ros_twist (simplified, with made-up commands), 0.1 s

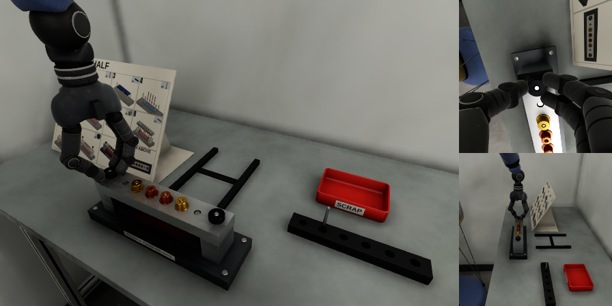R 578 5 127, 0 0 -100, 97 -22 0, 18, tips 0 -22 176, 15 19 177, -15 19 177. Base. Camera 319 -420 435, 74 40 -54, 47 -88 -1

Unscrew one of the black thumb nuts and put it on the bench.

twist: {linear: {x: 0.000, y: 0.000, z: 0.000}, angular: {x: 0.00, y: 0.00, z: 0.00}}
gripper: {position: 0.021}
thumb: {thumb_x: 0.000, thumb_y: -0.020, thumb_z: 0.004}
index: {index_x: 0.000, index_y: 0.013, index_z: 0.002}
middle: {middle_x: 0.000, middle_y: 0.010, middle_z: 0.003}
cmd_vel: {linear: {x: 0.000, y: 0.000}, angular: {z: 0.00}}
